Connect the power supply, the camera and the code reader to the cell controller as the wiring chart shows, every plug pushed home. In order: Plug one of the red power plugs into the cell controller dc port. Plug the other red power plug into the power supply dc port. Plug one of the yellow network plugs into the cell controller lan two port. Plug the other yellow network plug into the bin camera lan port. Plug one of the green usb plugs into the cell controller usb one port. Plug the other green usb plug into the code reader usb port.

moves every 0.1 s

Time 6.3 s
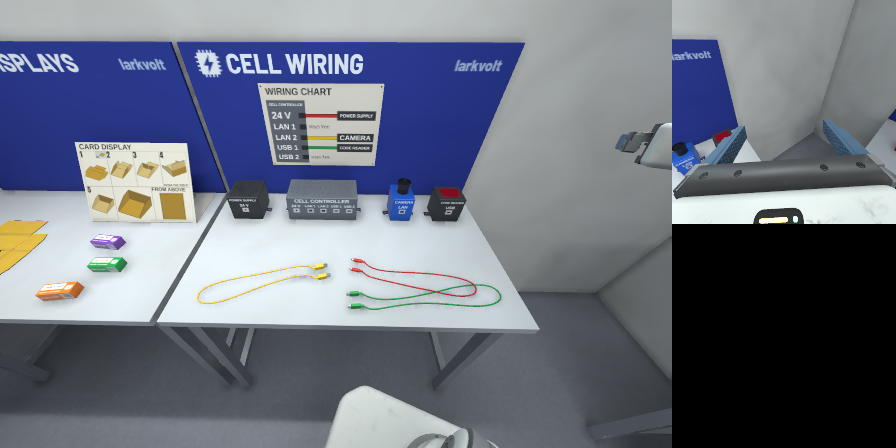C543 R622535330563529572577485438110e524523218 E522543

hold
B500500504
B502500514
B503500530
B505500548
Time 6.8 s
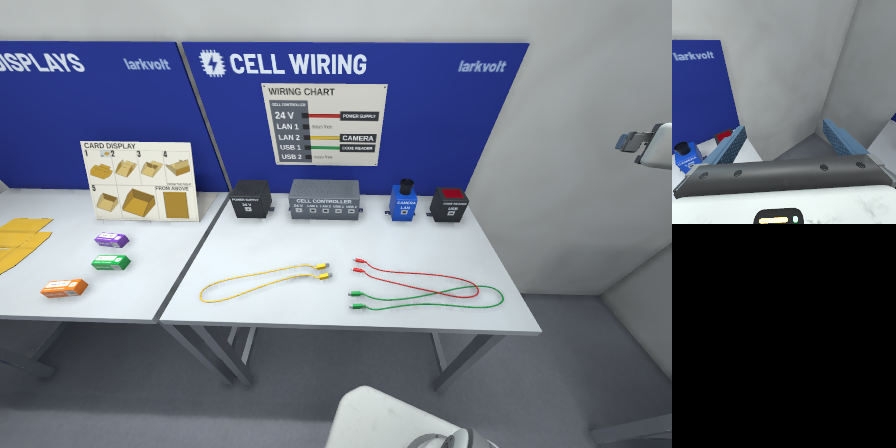C543 R622535330563529572577485438110e524523218 E522543

R499500500 B506500565
B509500581
R499500502 B509500595
B509499605
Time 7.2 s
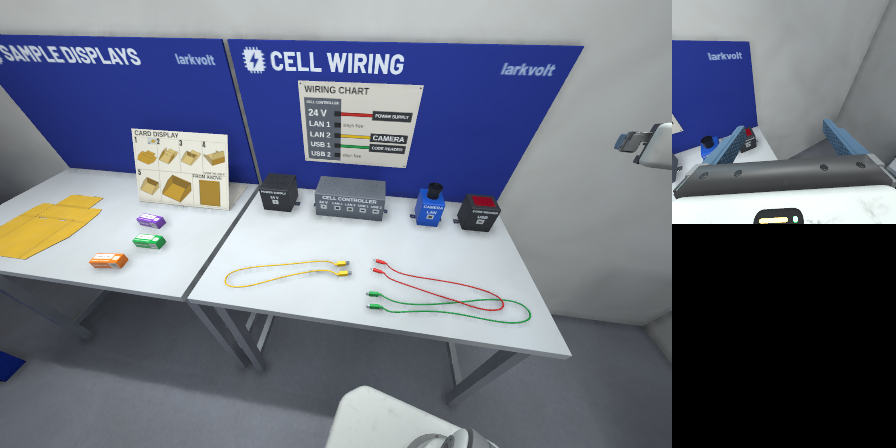C543 R622535330563529572577485438110e524523218 E522543

R499500500 B510500613
R499500501500499500500 B510500615
B509498613
B508497608
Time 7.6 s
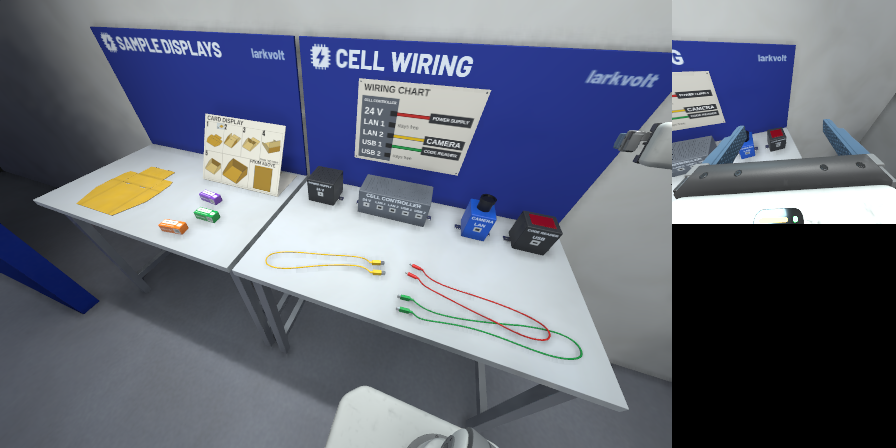C543 R622535331563529572578485439110e524523218 E522543

B508499598
B506497585
B502496566
R501499496 B502498546
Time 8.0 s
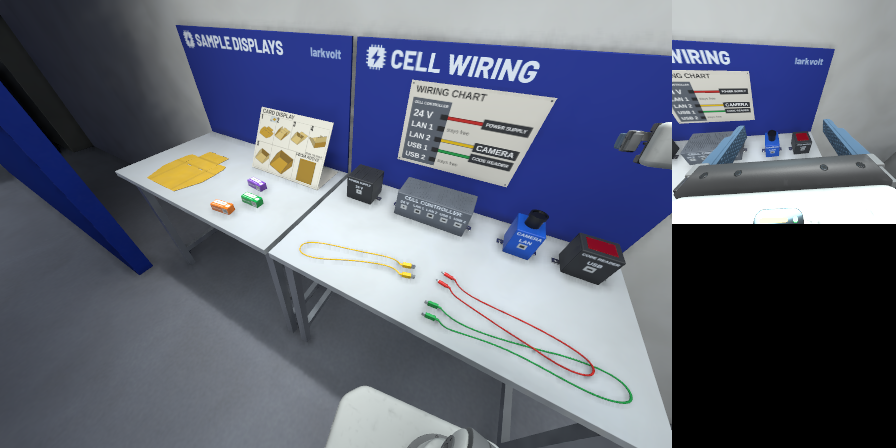C543 R622535331563528573578485439110e523523219 E522543

hold
R502500498500501500500
hold
hold
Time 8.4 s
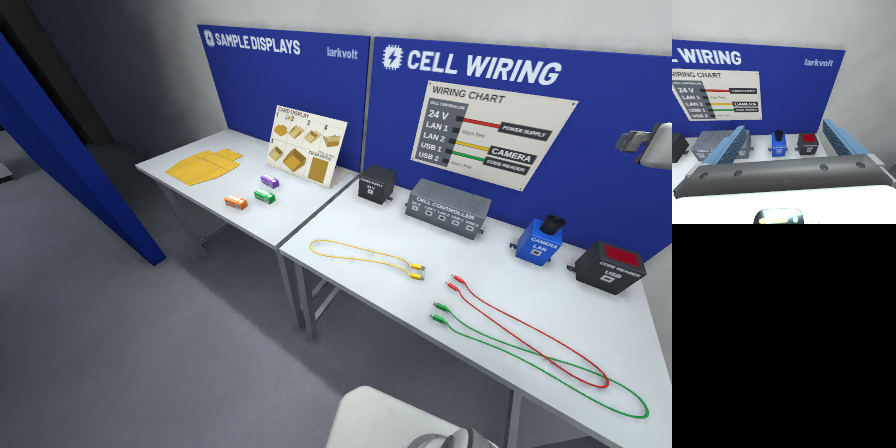C543 R622535330563528572577485438110e524523218 E522543

hold
hold
hold
hold
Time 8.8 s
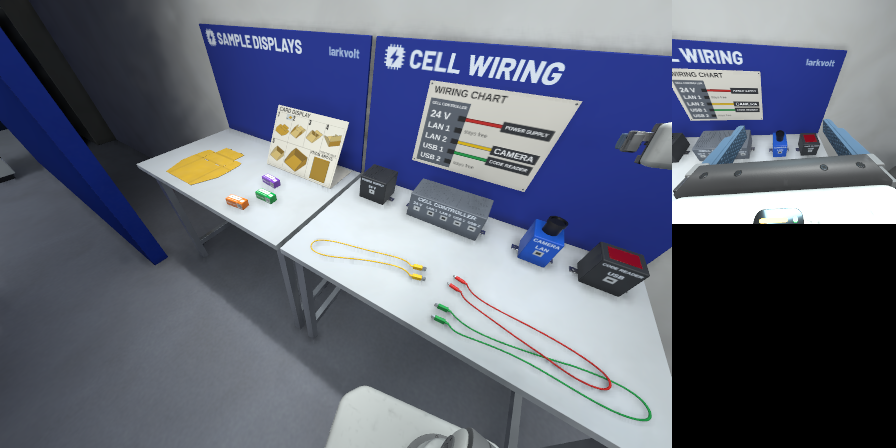C543 R622535330563529572577485438110e524523218 E522543

hold
B500500500 E493500
E471500
E438500
E406500
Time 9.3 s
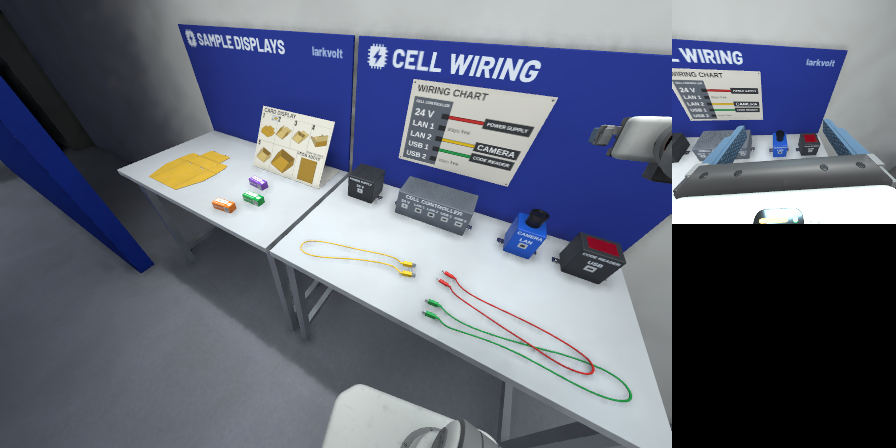C543 R613535341557529577582485445110e525523220 E517543

E385500
E383500
E401500
E434500
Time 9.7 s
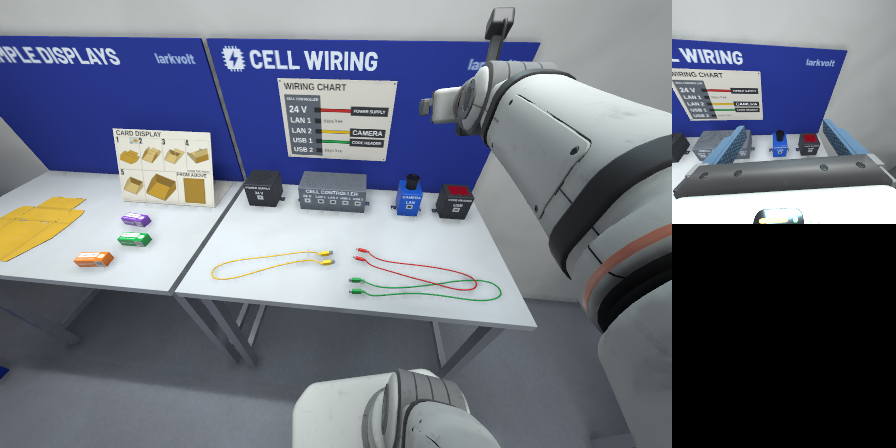C543 R552535378516529594598485487110e527523231 E490543

hold
hold
hold
hold
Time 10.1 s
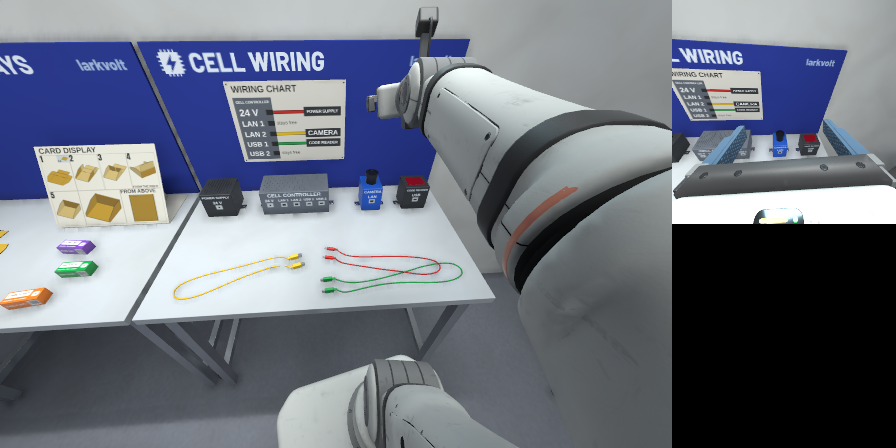C543 R534535383505529596599485499110e526523234 E484543

hold
hold
R501501504500499495500
R503502508500498489495
R504503513500496482500
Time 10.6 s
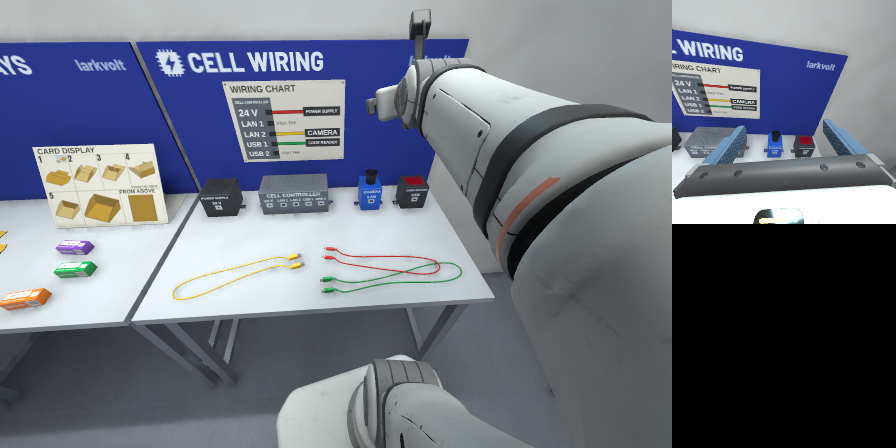C543 R534535385506528596597475501110e526522235 E484543

R505504517501495477492
R505505519501494473500
R504506520500494472496
R502506520500493471500
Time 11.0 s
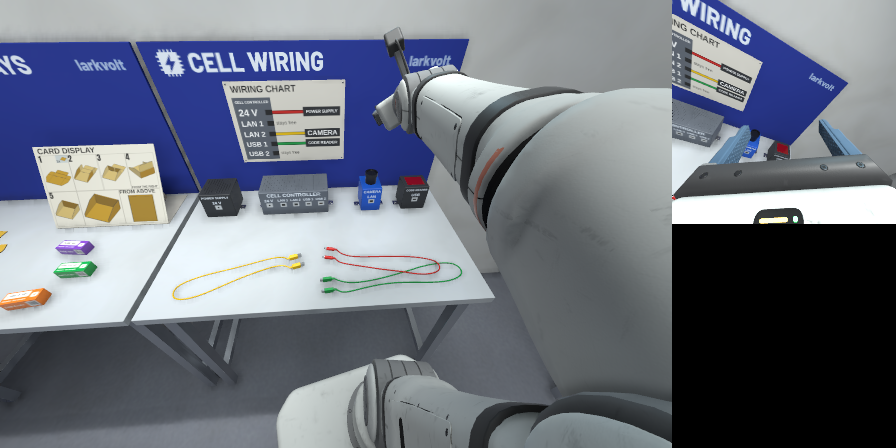C543 R536537393508525597580441509098e527520242 E484543

R500507521500492471496
R498509521500491471500
R497510520500491471497
R496511519500491472500
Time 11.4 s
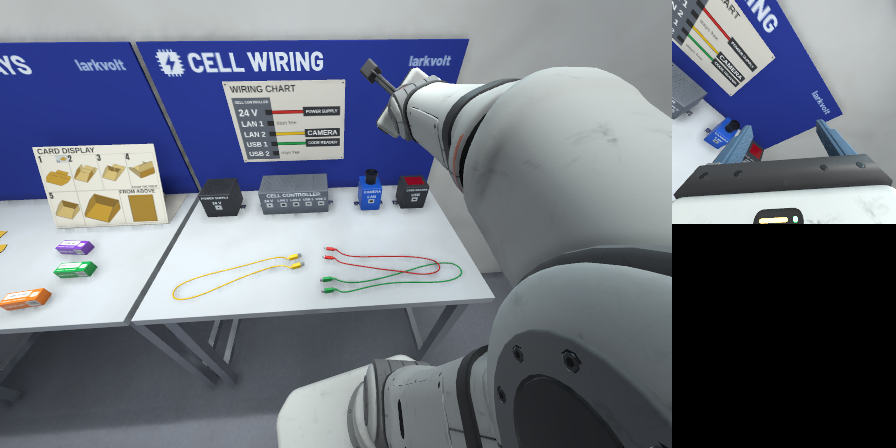C543 R535541401505522597548414517091e527517251 E484543

R495512519499490472496
R493513519499489472500
R491514519500488472495
R490516518500488473500
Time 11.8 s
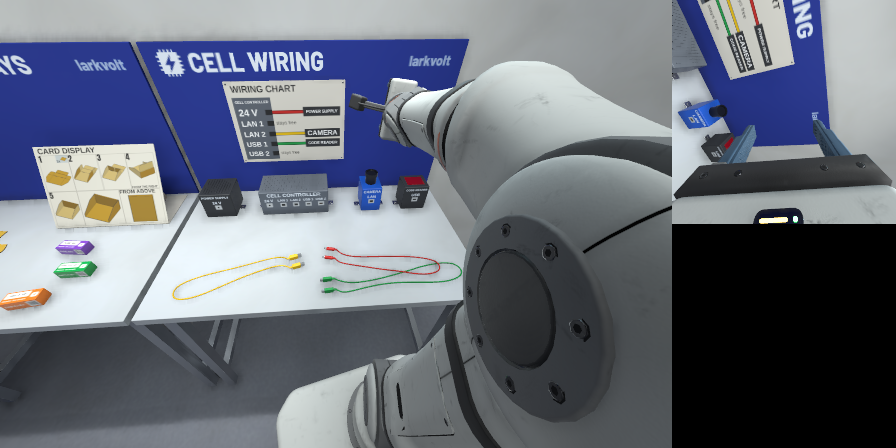C543 R532547409499522598508403522082e527516259 E484543

R489518517499488473496
R488520516499487473500
R487522515500486473496
R487524514500485474500
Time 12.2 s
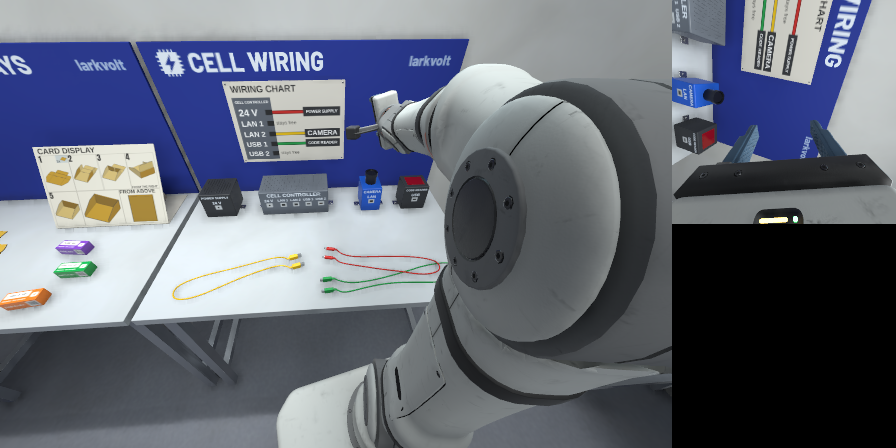C543 R527555416490524596466408520074e528515268 E484543

R486525513500485475495
R485527512499484475500
R484530511499483475495
R483532509500482475500
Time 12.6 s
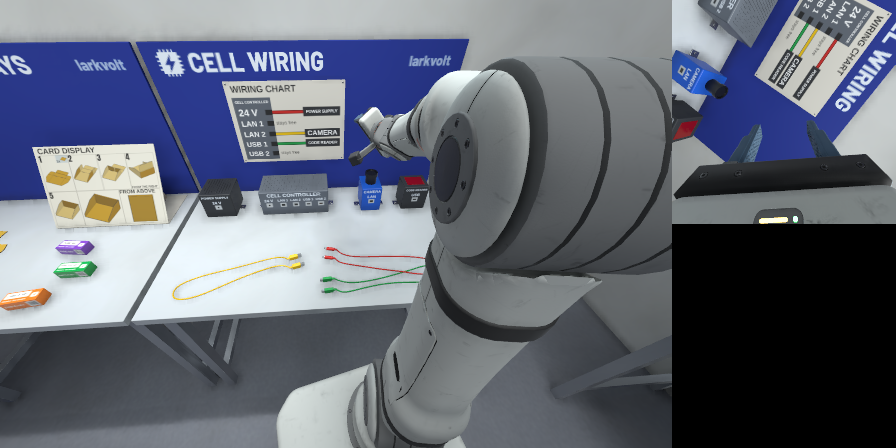C543 R521567420478531593433426509064e528515278 E484543

R484533506500482476495
R484535504500481477500
R484537503500480478495
R483539501500479478500
